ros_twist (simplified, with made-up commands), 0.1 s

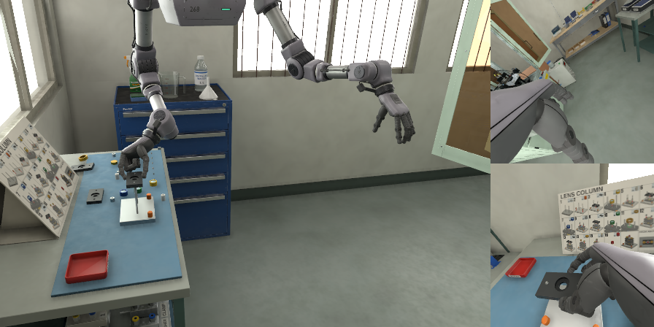R 269 -370 138, 67 -20 -72, -37 -93 -9, 28, tips 15 16 124, 23 73 126, 5 45 63, -12 43 56, -28 40 51. L 592 425 266, 0 0 -100, -100 0 0, 96, tips 15 12 123, 26 -105 124, 5 -106 125, -16 -106 122, -40 -102 103. Base. Camera 1429 -627 703, -79 46 -41, 49 87 3

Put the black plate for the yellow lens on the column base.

right_twist: {linear: {x: -0.003, y: -0.004, z: -0.021}, angular: {x: 0.00, y: 0.00, z: 0.00}}
right_gripper: {position: 0.014}
right_thumb: {thumb_x: 0.000, thumb_y: 0.000, thumb_z: 0.000}
right_index: {index_x: 0.000, index_y: 0.000, index_z: 0.000}
right_middle: {middle_x: 0.000, middle_y: 0.000, middle_z: 0.000}
right_ring: {ring_x: 0.000, ring_y: 0.000, ring_z: 0.000}
right_little: {little_x: 0.000, little_y: 0.000, little_z: 0.000}
left_twist: {linear: {x: 0.000, y: 0.000, z: 0.000}, angular: {x: 0.00, y: 0.00, z: 0.00}}
left_gripper: {position: 0.096}
left_thumb: {thumb_x: 0.000, thumb_y: 0.000, thumb_z: 0.000}
left_index: {index_x: 0.000, index_y: 0.000, index_z: 0.000}
left_middle: {middle_x: 0.000, middle_y: 0.000, middle_z: 0.000}
left_ring: {ring_x: 0.000, ring_y: 0.000, ring_z: 0.000}
left_little: {little_x: 0.000, little_y: 0.000, little_z: 0.000}
cmd_vel: {linear: {x: 0.000, y: 0.000}, angular: {z: 0.00}}
